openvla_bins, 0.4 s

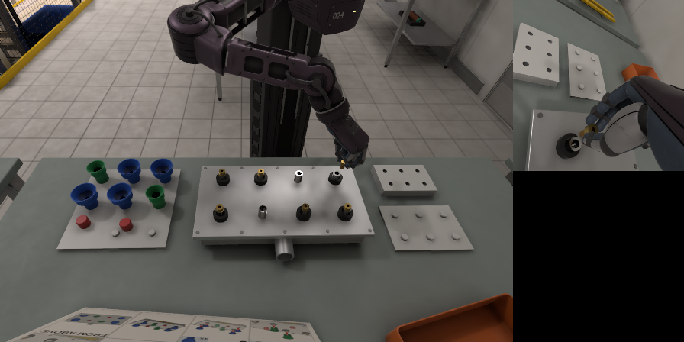R 200 -26 641, -2 67 74, 83 42 -35, 8, tips 12 28 105, 20 47 105, 5 49 106, -8 36 48, -18 35 43. Base. Camera 583, 3 -67 -74

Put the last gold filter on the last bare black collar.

124 129 127 128 128 128 0 128 128 128 128 128 128 128 128 128 128 128 128 128 128 128 128 128 128
